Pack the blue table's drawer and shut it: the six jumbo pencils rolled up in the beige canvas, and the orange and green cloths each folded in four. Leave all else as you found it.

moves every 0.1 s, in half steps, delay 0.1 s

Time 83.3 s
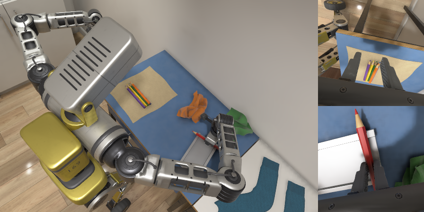C558 R588740352500600500558500582012e571661286 L458714451522594474577500564039e379661438

R500478500
R499462501
R493454504
R478458515500502500500
R461470528500504500500
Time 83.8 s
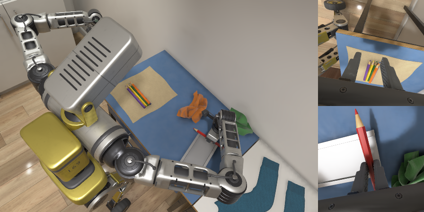C558 R586730354500600500558500581012e571658285 L458714451522594474577500564039e379661438

R441484543500506500500
R427494550500506500500
R420500554500506500500e505492555
R420500557500506500500e503488562
R420498557500508500500
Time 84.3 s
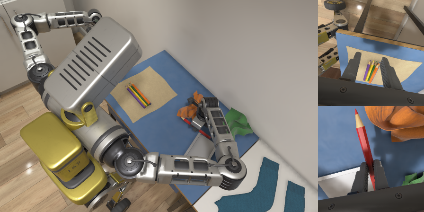C558 R569728366501600500562500578012e572657294 L458714451522594474577500564039e379661438

R417500557501508501500
R417500557501506501500
R420498557500506500500
R420498557500508500500e482496578
R418498556501508501500e477494578
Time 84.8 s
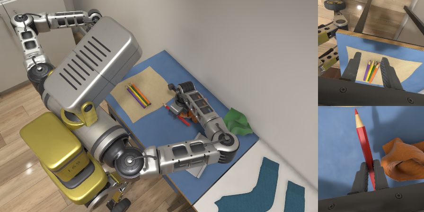C558 R543728383501600500568500573012e569656318 L458714451522594474577500563039e379661438

R418498556501506501500
R418498559500506500500
R418498559500508500500
R420498557501508501500
R418500556501506501500
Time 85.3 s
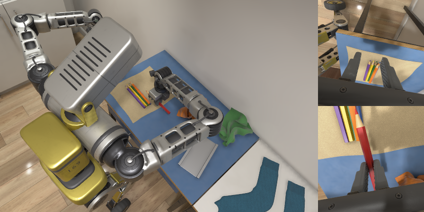C558 R521727399500600500573500568012e559656340 L458714451522594474577500564039e379661438

R418498556500506500500
R425498552500506500500
R434502547503506500500
R449510536503504500500
R463518525500504500500
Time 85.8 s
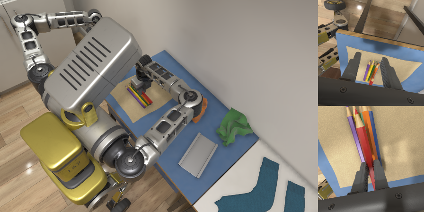C558 R501728413500600500577500564012e544659356 L458714451522594474577500563039e379661438

R481524515500502500500
R494528505
R500524500
R501518499
R501514499
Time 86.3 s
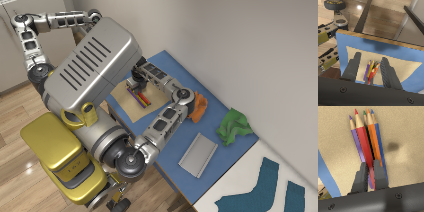C558 R499734414500600500577500563012e541662359 L458714451522594474577500563039e379661438

R500510500
hold
hold
hold
R500500500500500500510
R500500500500500500507
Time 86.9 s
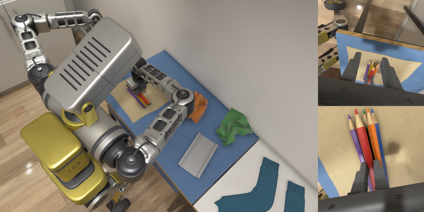C558 R499736414500600500577500563015e541663359 L458714451522594474577500564039e379661438

hold
hold
hold
hold
hold
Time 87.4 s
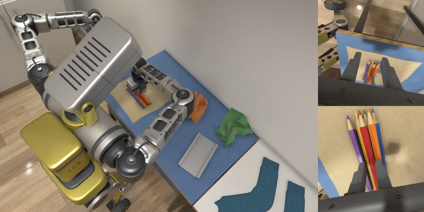C558 R499736414500600500577500563019e541663359 L458714451522594474577500564039e379661438

hold
hold
hold
R500490500 L503506486503500503500
R500478497 L506514471508500506497
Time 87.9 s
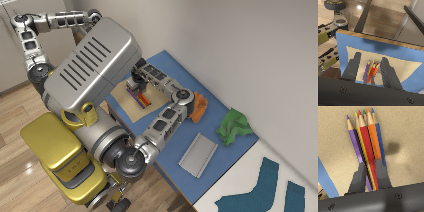C558 R499735414500600500577500564019e541663359 L458715450521594474577500564039e379661438

R499468487 L511524452514500512500
R497466473500500500506 L514530438516500515497
R494478449e525476480 L516534431519500515500e528498515
R491496427500500500503e531478472 L517536430519500515500e540496523
R491504419e534488469 L520536433516500512500
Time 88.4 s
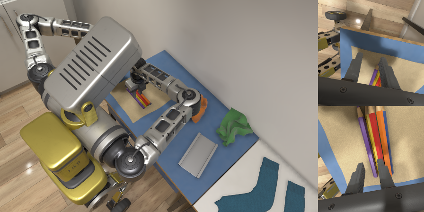C558 R497729403500600501577499564028e547657354 L462723433508599490577500563033e385661441

R491504419499500501503e528492472 L523534439512500510500
R490506433e521496478 L522534447511500509500
R492512447 L520532457507500507500
R495520464 L516528470504500504500
R497526479 L508528482503500503500
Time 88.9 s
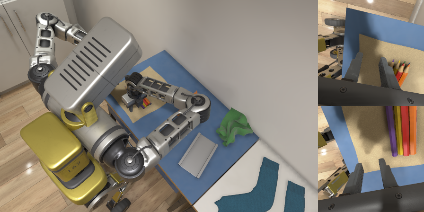C558 R495731387500600500577500564031e553656348 L467731420501600499577500563033e399662446

R499530490 L503528492
R500530497 L503528497
R500524500 L501522499
R500516500 L500514500
R500508500 L500506500
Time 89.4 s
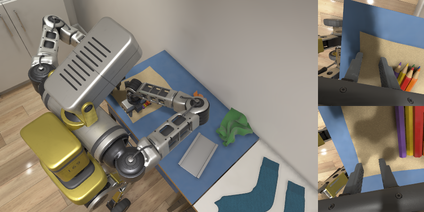C558 R495738385500600500577500564031e553660348 L468738419500600500577500563033e404666447

L500502500
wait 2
R500502500 L500502500
R500504500 L500504500
R500508500 L500508500
R500510500 L500510500
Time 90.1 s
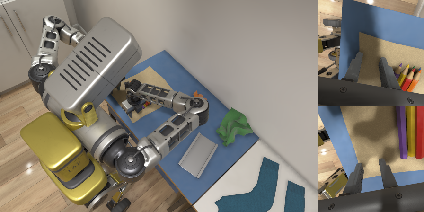C558 R495739385500600500577500564031e553661349 L468739419500600500577500563033e404667447

R500510500 L500512500
R500510500 L500510500
R500508500 L500508500
R500506500 L500506500
L500504500500500500497
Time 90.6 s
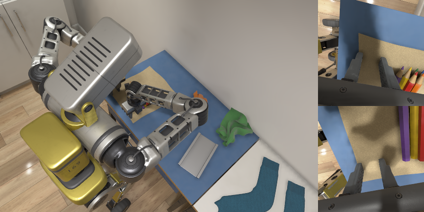C558 R495742385500600500577500564031e553662349 L468742419500600500577500563033e404668447

L500504500500500500496
hold
L499504501500500500503
hold
hold
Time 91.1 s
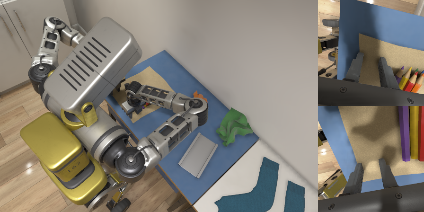C558 R495742385500600500577500564031e553662349 L468742419500600500577500563032e404668447

hold
R501504501500500500495 L501504501500500500494
R501504501500500500490 L503504503500500500490
R503504503
R506504503500502500497 L503504503500500500497
R506504503 L504504504
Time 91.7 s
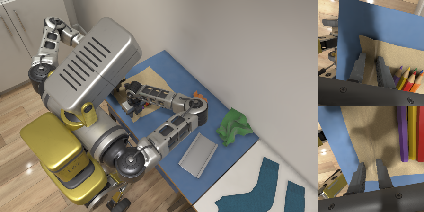C558 R495742386500600500577500564019e553663349 L468742419500600500577500563020e404668447

R506504503500500500496 L504504504500500500495
L504504504
R503504503500500497496 L504504504500500500497
R506504503
R506504503500500500497 L503504503501500499497
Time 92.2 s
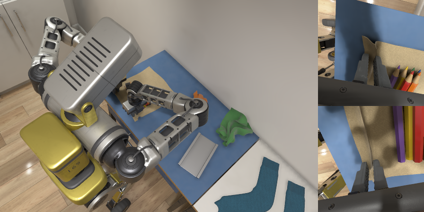C558 R496742386500600500577500564011e553662349 L469742420500600500577500563012e405668447

R506504503 L504504504
R506504503500500500497 L504504504500500500497
L504504504
R503504503 L503504503
R504504504 L503504503
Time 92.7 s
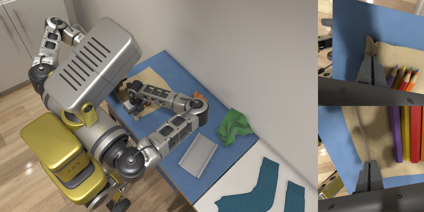C558 R497742387500600500577500564002e553662348 L470742420500600500577500563002e406668447

R506504503 L504504504
hold
hold
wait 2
R501500501 L501500501
R504496502 L501496501
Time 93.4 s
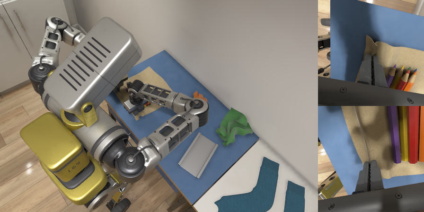C558 R498742388500600500577500564002e553662348 L471742421500600500577500563002e406668447

R504486502 L501488501
R503478503 L501480501
R504478504 L504476504
R506480503499500501500 L505478506499500501500
R507480505497500503500 L507480505498500504500
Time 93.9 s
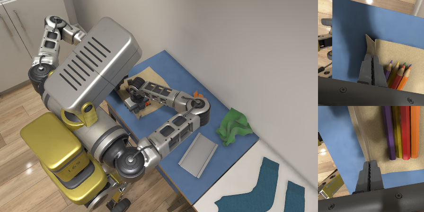C558 R499737388500600500577500564002e554660347 L471737422500600499577500563002e406666447

R508480506496500504500 L508480506497500506500
R510480508496500504500 L510482508496500504500
R511482509496500504500 L510482508496500504500
R511484509497500506500 L511484509497500506500
R512486510497500506500 L512486510497500506500
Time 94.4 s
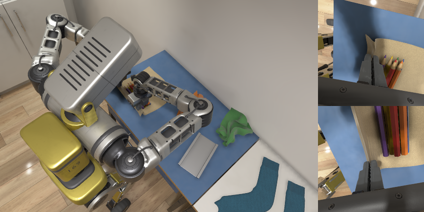C558 R501731391495600496577506564002e555658345 L474731424495600496577506563002e409664447

R512488510495500507500 L514488512495500507500
R512488510494500505500 L514488512495500507500
R515490511494500505500 L514490512494500505500
R514492512495500507500 L514492512494500505500
R514496512494500508500 L514494512494500508500
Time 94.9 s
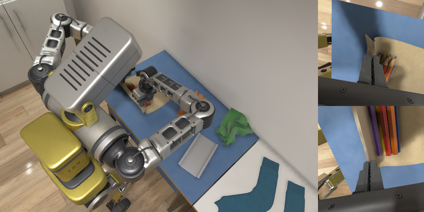C558 R505728394489599491576514563002e556659344 L478728427489599491577514563002e414663448

R516498512492500510500 L516496512494500508500
R516500512492500510500 L516500512494500508500
R515502513493500507500 L515504513494500508500
R514506512493500507500 L514506512494500508500
R514508512494500508500 L512508510494500508500
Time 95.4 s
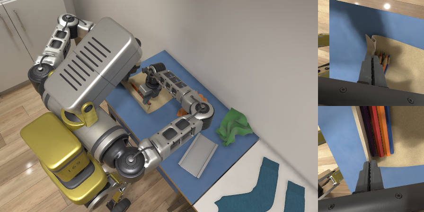C558 R509728397482597485575523562002e556661345 L482728430482597486575523562002e420663448

R514512509495500507500 L512510510494500508500
R512514510494500505500 L512514510494500505500
R511516509494500505500 L511516509494500505500
R510516508495500507500 L510516508495500507500
R508512506 L508514506497500506500
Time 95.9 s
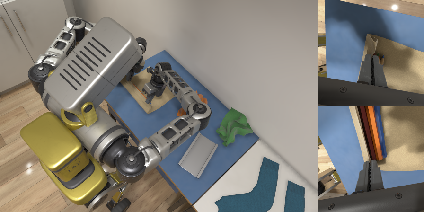C558 R513732400475595479573533560002e555666346 L485732433475595479573533560002e429666447

R504508504497500503500 L504510504
hold
R500502500 L501500501500500500500
L500500500
L500500500
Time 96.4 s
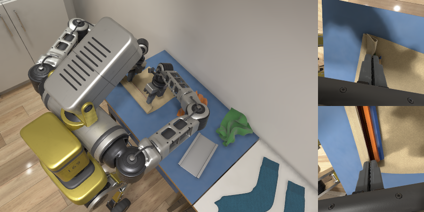C558 R513733400474594478572534560002e554667347 L486733434474594479573534560002e430667446

hold
hold
hold
R501500501500500500506 L501500501500500500506
R503498503500500500518 L503498503500500500519
R504496504501500499500 L507496505501500499500
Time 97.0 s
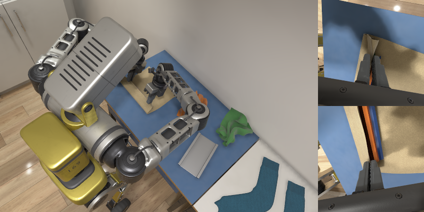C558 R514733401474594478573534560016e554667347 L486733434474594479573534560020e430667446

R507496505503500497513 L508494506504500496515
R507494505505500493500 L507494505506500492500
R504492504509500489514 L506492500509500489514e484484504
R498490504513500488500 L505490493511500485500
R494490503516502491513 L506490486511500482512
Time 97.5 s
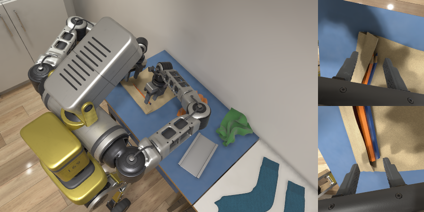C558 R515731402481597485575524562047e555664346 L488731434482597485575523562050e427664447

R491492502519502491500 L508492482509500481500
R490492504522502491514 L508492479508500482512
R486492505523502493500e511476485 L507494478509498483500
R484494504523502493506e506480492 L508494479509498483506
R489494502517500492500 L505494485506500486500
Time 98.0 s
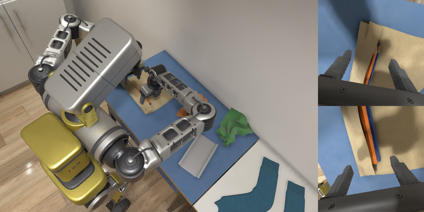C558 R511729403489599505577505563080e558659342 L490729429499600494577504564080e421663448

R493494501512500495500 L503496489503500492500
hold
hold
hold
R499500501
L499500499
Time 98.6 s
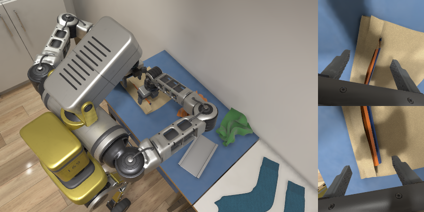C558 R510729403491599511577500563080e558658342 L491729427503600496577500564080e420662448

R494502497 L496500496
R489502491500500500496 L490502492501500499495
R484504485 L482504486
R477504481500500500497 L477506481500500500492
R474506478 L474506478
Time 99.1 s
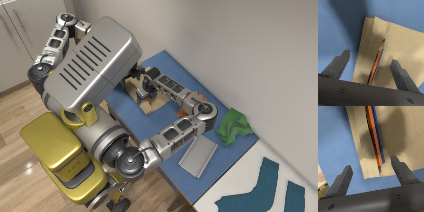C558 R507729401491599511577500563073e558658342 L488729425504600497577499564080e417663448

R475506479500500500497 L474506478
R477506481 L478508482
R480508483 L481508485
R486510488 L488508490
R492510494 L493510495
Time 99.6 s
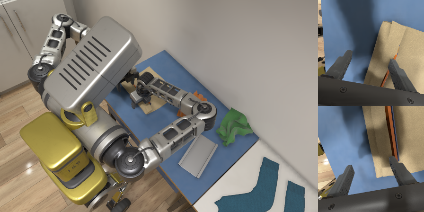C558 R501731396491599511577500563070e558659343 L482731420504600496577500564072e413664448

R497510497 L496510498500500500497
R500510500 L499510499
R500510500 L500510500
R500510500 L500510500
R500508500 L500508500
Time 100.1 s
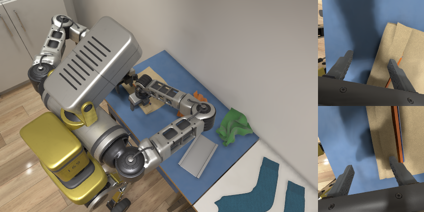C558 R501734395491599511577500563070e557660343 L481734419504600496577499564069e413665448

R500506500 L500506500
hold
hold
hold
hold
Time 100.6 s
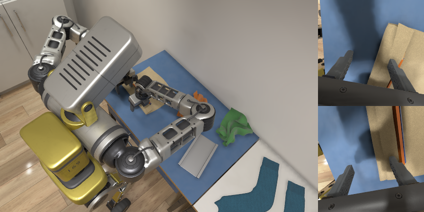C558 R501735395491599510577500563070e557661343 L481735419504600496577499564069e413666448

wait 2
L501500501
R503500503 L503500503
R504500504 L506500503
R505500506 L507502505
R507502505 L507502505
R507502505 L507500505
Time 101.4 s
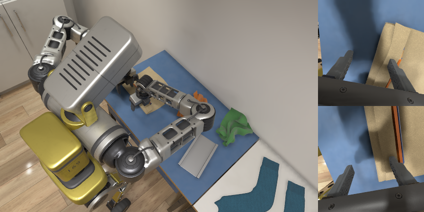C558 R502735396491599511577500563070e557661343 L482735420504600496577499564069e414666448

R508500506 L507500505
R508500506 L505500506
R507500505 L505500506
R505500506 L507500505
R507500507 L507500505
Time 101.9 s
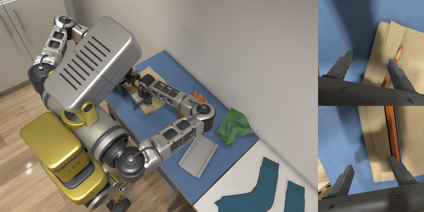C558 R504735398491599510577500563070e558661343 L484735422504600496577500563069e416666448

R507500505 L505500506
R506500503 L504500504
R504500504 L504500502
hold
L501500501
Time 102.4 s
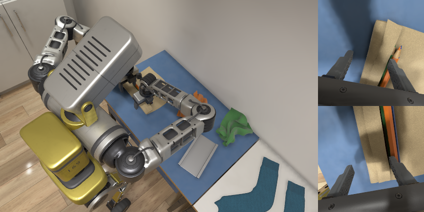C558 R505735399491599510577500563070e558661343 L485735422504600496577500564069e416666448

hold
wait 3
R499500499
hold
hold
hold
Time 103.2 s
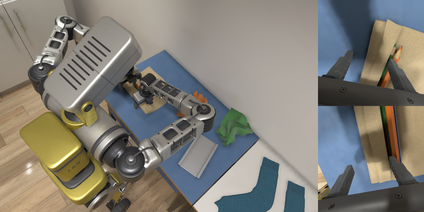C558 R505735399491599511577500563070e558661343 L485735423504600496577499564069e416666448

R501496501500500500493 L500496500500500500494
R503494503500500500478 L501494501500500500479
R504492502501500499500 L504492504
R506492503501500499485 L506492503500500500485
R504494504501500499500 L504494502501500499500
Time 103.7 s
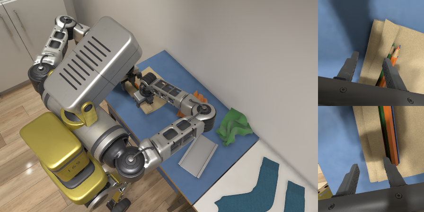C558 R506734399492599511577499564033e558660342 L486734423504600496577499564033e417665448

R503498503503500497485 L503498503503500497484
R501502501503500497500 L503502503503500497500
R503502503503500497490 L503502503503500497491
R503504503503500497500 L503504503502500496500
R501506501502500496500 L501506501502500496500
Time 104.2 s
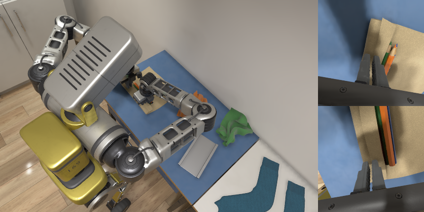C558 R506734400494599514577496563006e558660342 L487734424507600499577496563007e416665448

R500508500 L500508500
R501510499 L500510500
R501512499 L501510501
R501512501 L500510500
R500510503 L500512500
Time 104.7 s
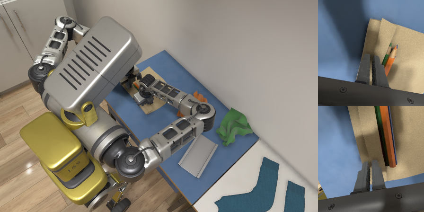C558 R507737400495599514577495563006e557661343 L487736424507600499577495563007e416667448

R500508500 L500512500
R499508499 L500508500
R499506499 L500504500
L500504500
hold
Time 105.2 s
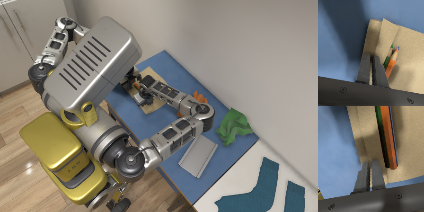C558 R507738400496599514577494563006e557662343 L487738424508600499577494563007e416668447

hold
hold
R501502501499500501504 L500502500500500500504
R503502503500500503509 L503502503499500501508
R504502504
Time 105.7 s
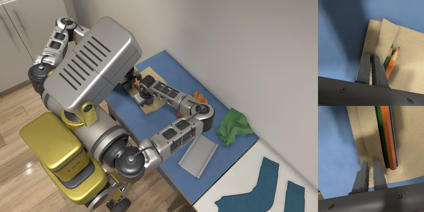C558 R507738400495599514577495563015e557662343 L487738424507600499577495563014e417668447

R506502503500500500504 L503502503499500501505
R506502503499500501500 L504502504e508492500
R506502503499500501505e499496501 L506502503500500503504e507494502
R507502505 L506502503e506502500
R504502504499500501504 L504502504499500501505e503500500
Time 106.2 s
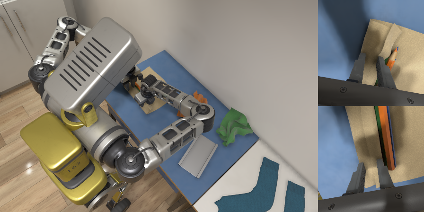C558 R508738401494599513577496563024e558662343 L488738425506600498577497564023e418667447

R506502503 L504502504
R506502503 L504500504
hold
L501502501
hold
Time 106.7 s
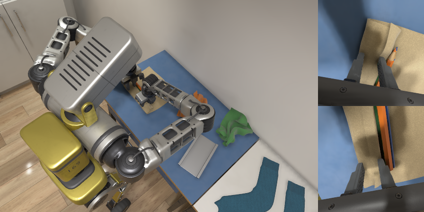C558 R509738402493599513577497564027e558662343 L489738426506600498577497564028e419667447

hold
hold
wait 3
R503504503497500503505 L501502501497500503504
R506504503494500505509 L504502502494500505509
R506504503 L506502503
